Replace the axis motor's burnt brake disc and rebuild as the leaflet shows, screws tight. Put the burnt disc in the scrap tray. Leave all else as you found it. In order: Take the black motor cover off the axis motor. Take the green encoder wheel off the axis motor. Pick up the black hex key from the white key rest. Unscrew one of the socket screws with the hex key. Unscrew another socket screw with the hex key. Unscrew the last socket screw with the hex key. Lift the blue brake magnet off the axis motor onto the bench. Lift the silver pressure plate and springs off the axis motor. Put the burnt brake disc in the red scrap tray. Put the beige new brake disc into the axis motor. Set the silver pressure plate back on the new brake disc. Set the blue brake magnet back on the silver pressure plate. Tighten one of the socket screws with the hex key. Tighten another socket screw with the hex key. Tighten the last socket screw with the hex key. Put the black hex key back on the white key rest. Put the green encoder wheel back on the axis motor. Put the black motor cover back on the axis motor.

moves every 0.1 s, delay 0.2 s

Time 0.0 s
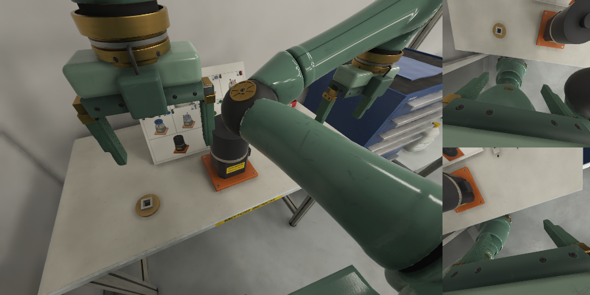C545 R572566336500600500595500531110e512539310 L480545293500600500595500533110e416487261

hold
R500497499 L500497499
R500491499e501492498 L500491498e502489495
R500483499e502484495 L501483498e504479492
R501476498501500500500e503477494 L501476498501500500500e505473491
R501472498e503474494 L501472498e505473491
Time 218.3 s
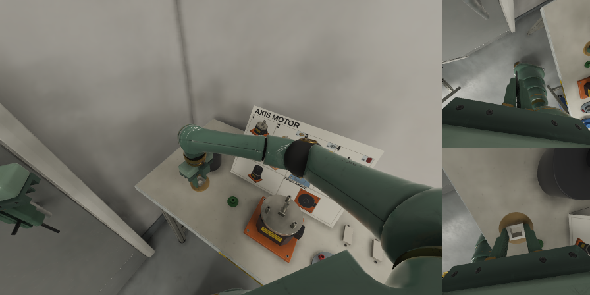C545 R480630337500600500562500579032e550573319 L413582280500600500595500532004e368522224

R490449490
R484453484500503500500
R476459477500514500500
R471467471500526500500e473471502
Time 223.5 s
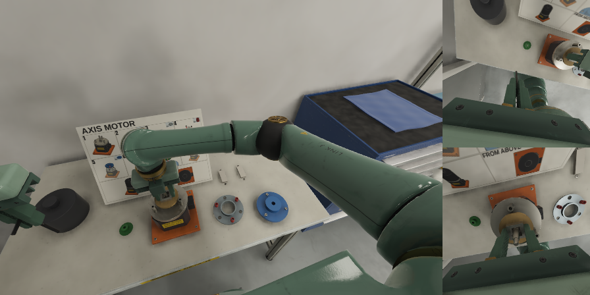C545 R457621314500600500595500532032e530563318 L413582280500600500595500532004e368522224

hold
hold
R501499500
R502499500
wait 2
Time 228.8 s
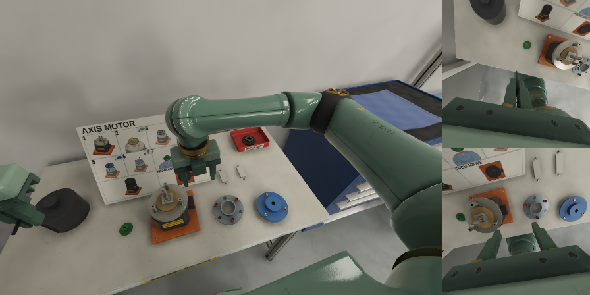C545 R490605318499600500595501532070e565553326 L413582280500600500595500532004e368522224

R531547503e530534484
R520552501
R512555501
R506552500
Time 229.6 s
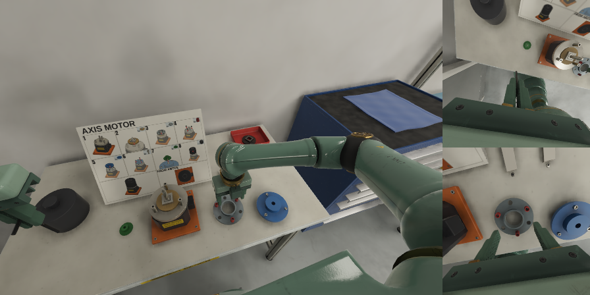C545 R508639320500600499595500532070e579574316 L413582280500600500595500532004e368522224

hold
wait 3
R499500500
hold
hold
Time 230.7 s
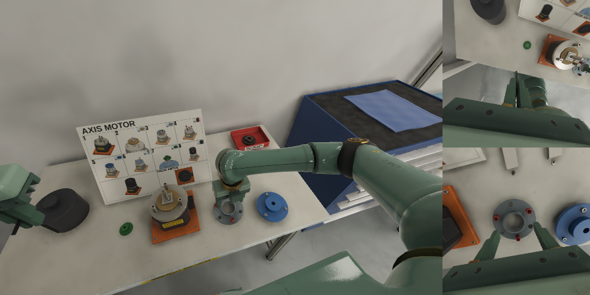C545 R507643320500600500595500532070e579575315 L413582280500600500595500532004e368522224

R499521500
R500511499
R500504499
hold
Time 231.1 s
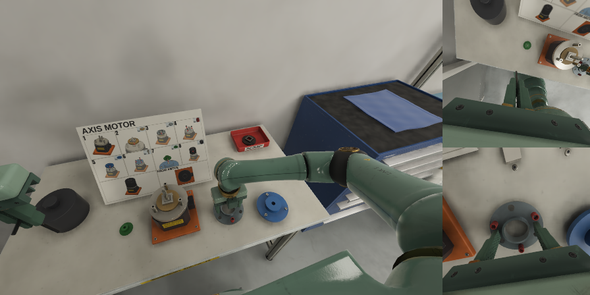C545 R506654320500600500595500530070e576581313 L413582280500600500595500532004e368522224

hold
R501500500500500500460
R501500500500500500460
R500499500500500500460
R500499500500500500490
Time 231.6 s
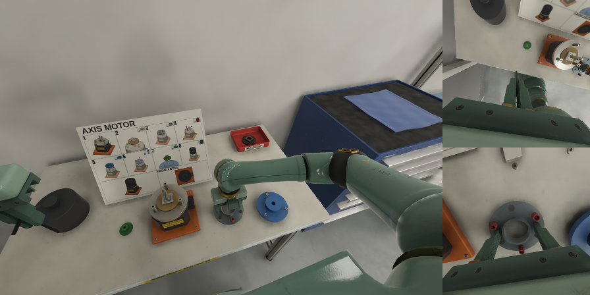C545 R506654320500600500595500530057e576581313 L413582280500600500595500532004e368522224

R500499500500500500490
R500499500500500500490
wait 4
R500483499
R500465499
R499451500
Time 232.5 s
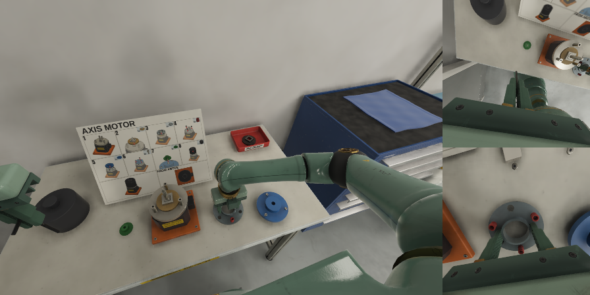C545 R506652320500600500595500530058e576580313 L413582280500600500595500532004e368522224

R499444500
R497442500500501500500
R495442500
R490443499
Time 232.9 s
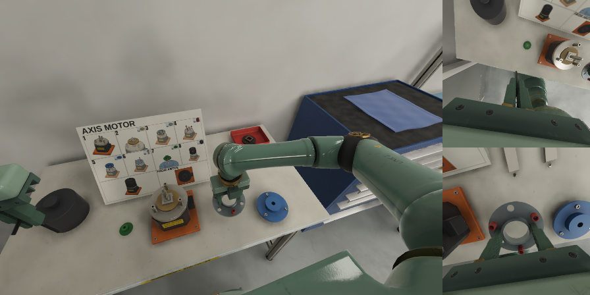C545 R506631320500600500595500530058e578569319 L413582280500600500595500532004e368522224

R484445498
R473451496
R463459495500499500500e463476512
R454470494
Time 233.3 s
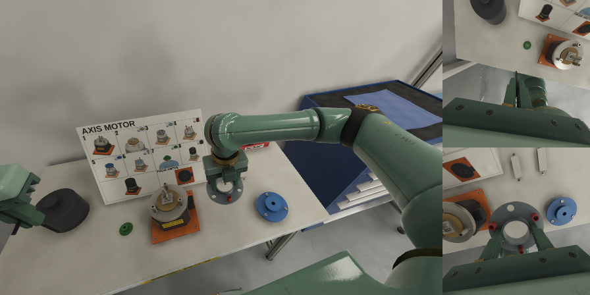C545 R500610319500600500595500530058e572555325 L413582280500600500595500532004e368522224

R449480494
R446490493
R446495493500499501500
R447498493e450503491
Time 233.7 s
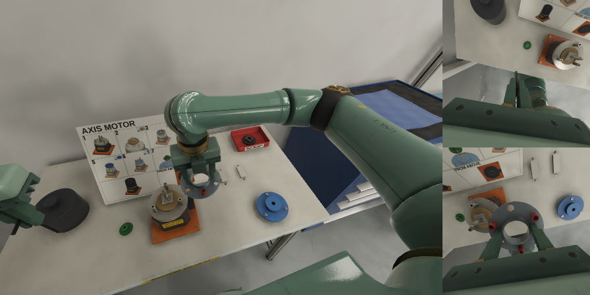C545 R480601317501600500595499530058e551549326 L413582280500600500595500532004e368522224

R450501494
R463509495
R478516496
R492522498
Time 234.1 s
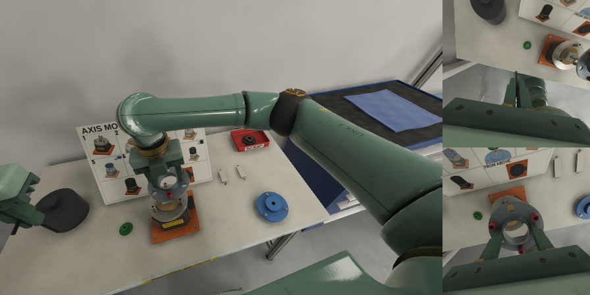C545 R461602314501600499595499531058e535550323 L413582280500600500595500532004e368522224

R498525500
R501526500
R501523500
R501514500501499500500
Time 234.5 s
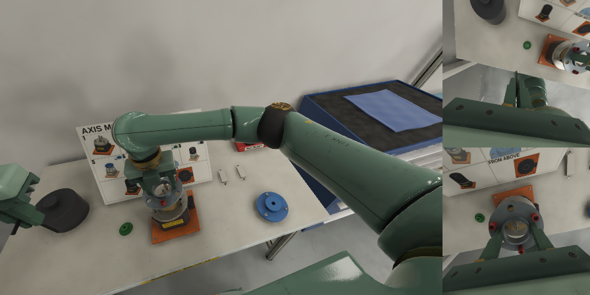C545 R457613314500600499595500531058e529558320 L413582280500600500595500532004e368522224

hold
hold
hold
hold
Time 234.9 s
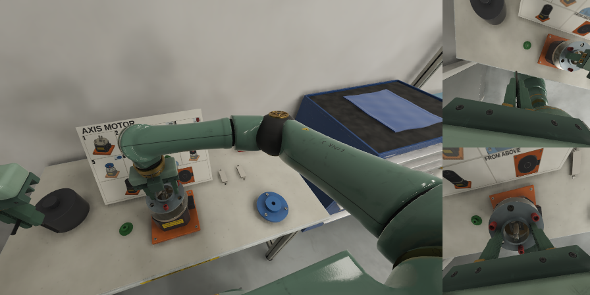C545 R458617314500600500595500532058e530560319 L413582280500600500595500532004e368522224

R500500499
R500502499
R501504499
R501504500
R501504500
R500503500
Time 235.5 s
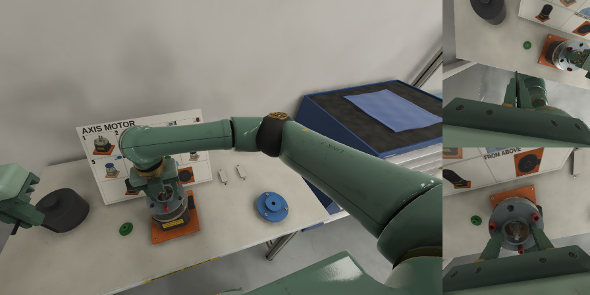C545 R458619314500600500595500532058e530561319 L413582280500600500595500532004e368522224

R500503499
R500503499
R501504499e501506498
R501504499
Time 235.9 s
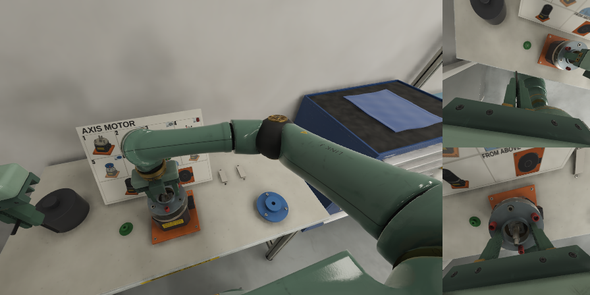C545 R458621314500600500595500532058e530563318 L413582280500600500595500532004e368522224

R501504500
R500503500
R500503499
R500503499
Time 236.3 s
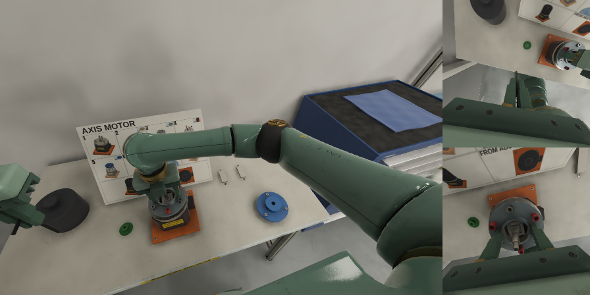C545 R458624314500600500595500532058e530565317 L413582280500600500595500532004e368522224

hold
R500498500
hold
hold
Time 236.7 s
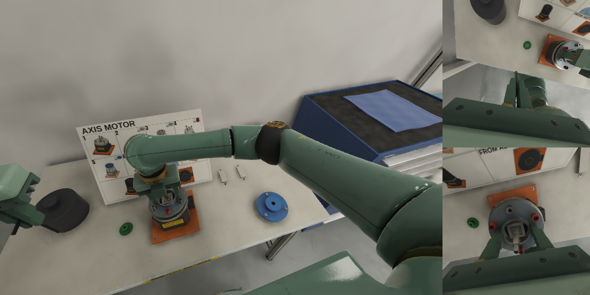C545 R457624314500600500595500532058e529565317 L413582280500600500595500532004e368522224

R501498499
hold
hold
R500500500500500500512
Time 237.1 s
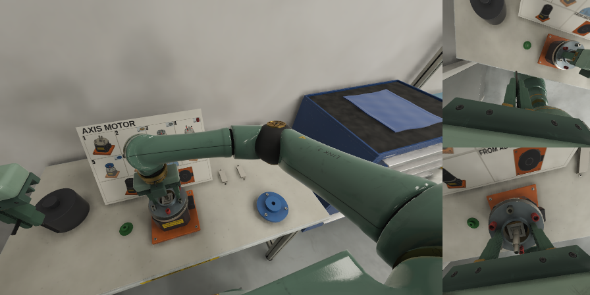C545 R458624314500600500595500532058e530565317 L413582280500600500595500532004e368522224

hold
hold
hold
R501498499
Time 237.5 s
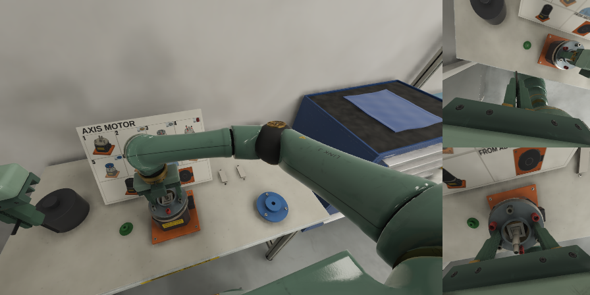C545 R457624314500600500595500532070e530565317 L413582280500600500595500532004e368522224

R501484499
R500467500
R502454500
R507451500
R524464502
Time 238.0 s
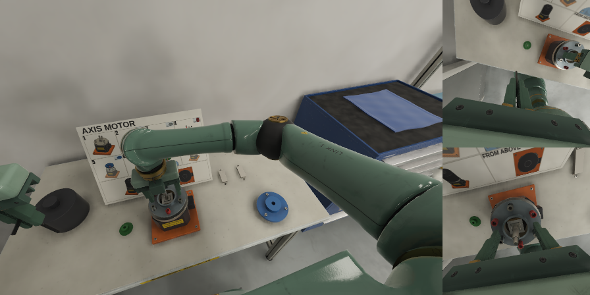C545 R458616314500600500595500532070e530558320 L413582280500600500595500532004e368522224

R543482504
R555495504e552499512
R557499504499500500500e555503508
R557500504e556502504
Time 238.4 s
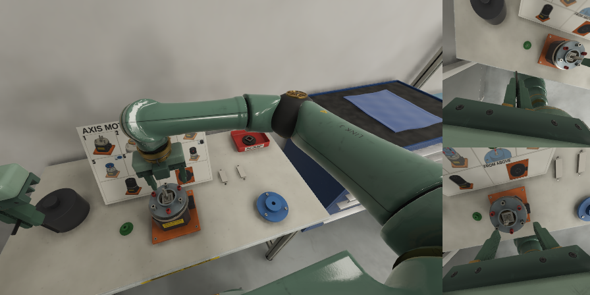C545 R467603315500600501595500532070e539551324 L413582280501600500595499532004e368522224

R556500504e555500500
R557501504e555500496
R557501504e555500492
R557501504e557500487
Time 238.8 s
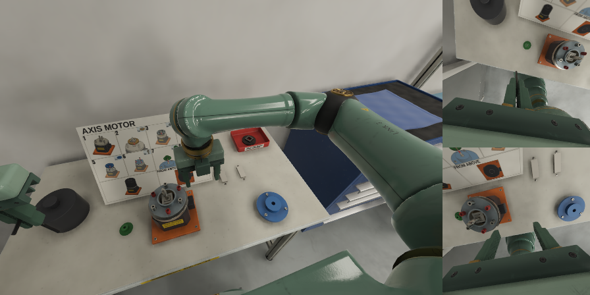C545 R493603317499600501595501532070e568552326 L413582280501600500595500532004e368522224

R557500504
R557503504
R557507504
R555514504
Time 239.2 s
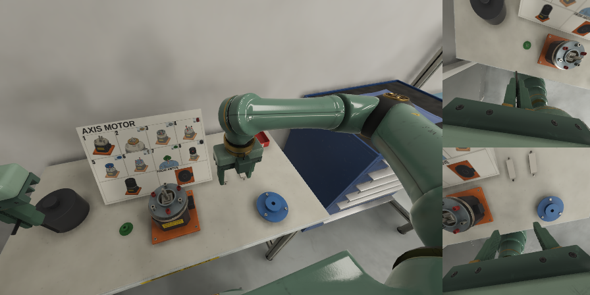C545 R516603319499600501595501532070e591551319 L413582280500600500595500532004e368522224

R552522504
R544533503
R535542502
R524549502
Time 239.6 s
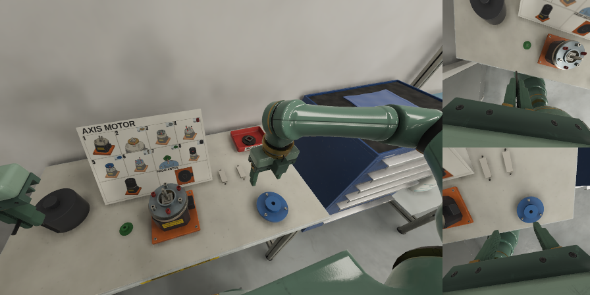C545 R537610321499600500595501532070e610553306 L413582280500600500595500532004e368522224

R516551501
R508546500
R503536500
R500521499
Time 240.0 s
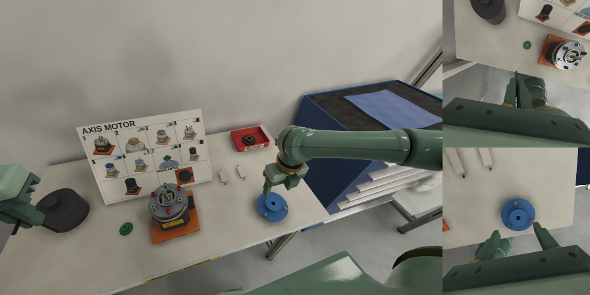C545 R545628322500600500595500532070e613558301 L413582280500600500595500532004e368522224

R500508499501499500500
hold
R500499500500500500500
hold
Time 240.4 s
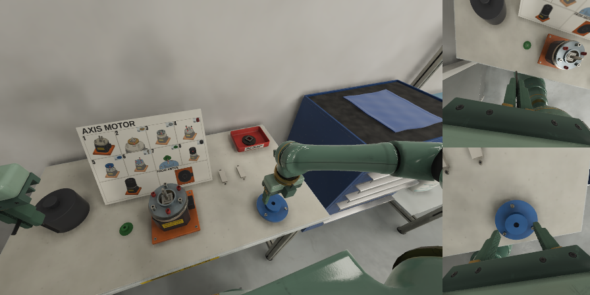C545 R546638322500600500594500533070e612562301 L413582280500600500595500532004e368522224

R499500500
R499502500
R500512498500501500500
R501524497500502500500
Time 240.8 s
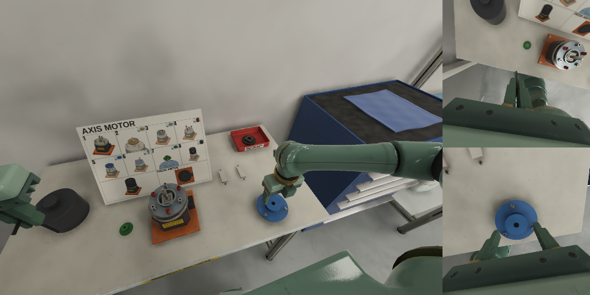C545 R546638322500600500595500532070e612562301 L413582280500600500595500532004e368522224

R501527498
R501522499
R500512499
hold
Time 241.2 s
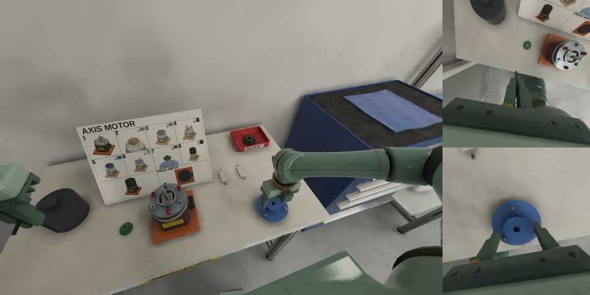C545 R546647321500600500595500530070e610567300 L413582280500600500595500532004e368522224

R500500500
R501500500500500500460
R501500500500500500460
R500500500500500500490
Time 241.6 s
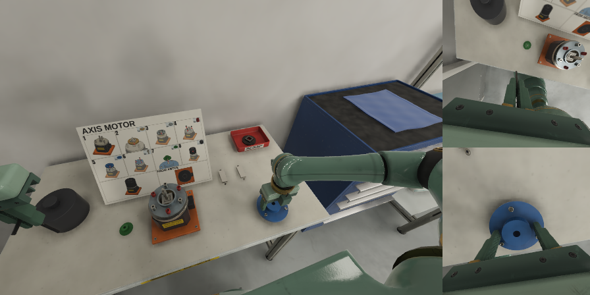C545 R546649321500600500595500531070e610567300 L413582280500600500595500532004e368522224

R500500500500500500490
R500500500500500500490
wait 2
R500483500
R500465500
R498449501
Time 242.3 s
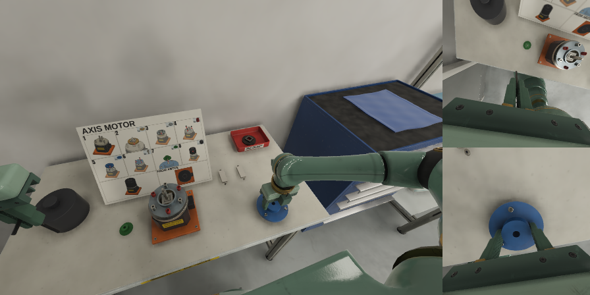C545 R546649321500600500595500531056e611567300 L413582280500600500595500532004e368522224

R498440500
R496438500
R495440500
R489443500
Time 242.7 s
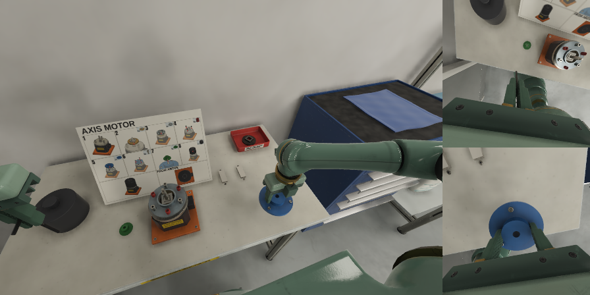C545 R546629321500600500595500531056e614557301 L413582280500600500595500532004e368522224

R482445500
R471449499
R462456498
R453466496
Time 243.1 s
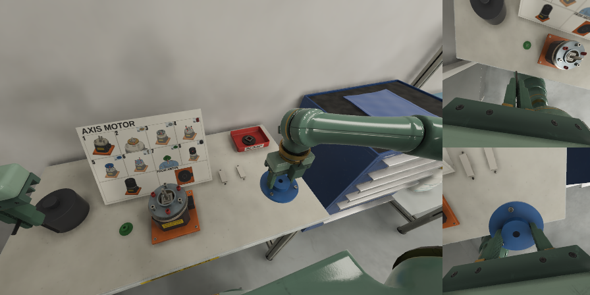C546 R543610321501600500595500531056e612552304 L413582280500600500595500532004e368522224

R448476496
R445485495
R445491496
R445494495
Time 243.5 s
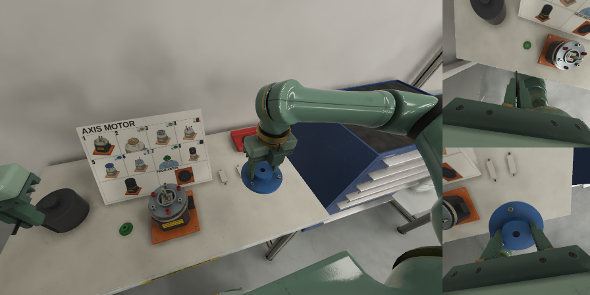C546 R523596319501600500595499531056e591547320 L413582280500600500595500532004e368522224

R444495495e444501516
R444496495e443503511
R444496495e445500507
R444495495e445497503
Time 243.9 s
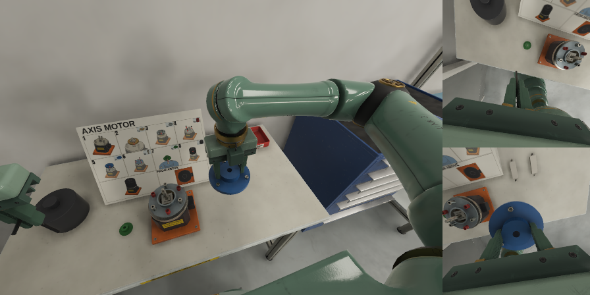C546 R500596317501600500595499531056e568547326 L413582280500600500595500532004e368522224

R444495495e446497499
R445495495e447497495
R446496495e447498491
R453499496e455501489
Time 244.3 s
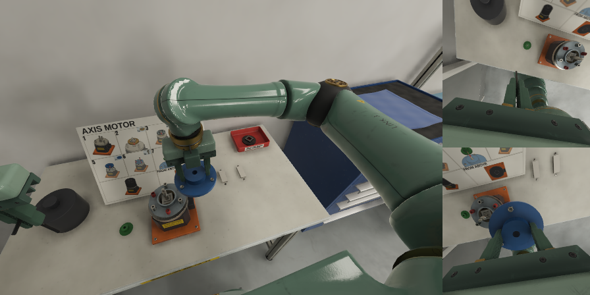C546 R477596315501600499595499531056e545547326 L413582280500600500595500532004e368522224

R461504497e465504489
R477513498e479510492
R491519499e492515495
R499522500e498518496
